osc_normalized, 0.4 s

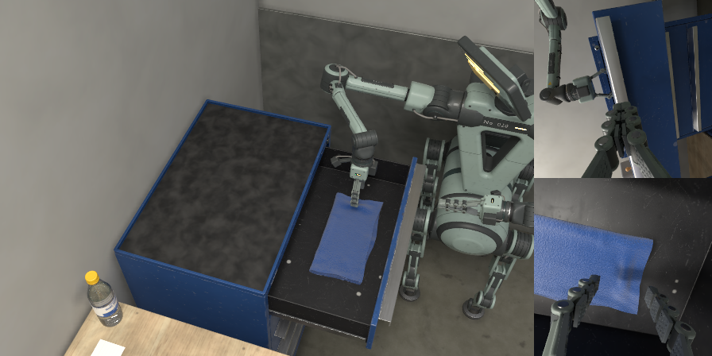R 403 -395 85, 0 0 -100, -100 0 0, 69. L 401 -129 128, 0 -98 -18, 0 18 -98, 0. Camera 1604 -228 1535, -61 -24 -75, -33 94 -4

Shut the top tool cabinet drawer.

[0.219, -0.003, 0.435, -0.004, -0.001, 0.000, -0.73, 0.000, 0.000, 0.000, 0.000, 0.000, 0.000, 1.00]
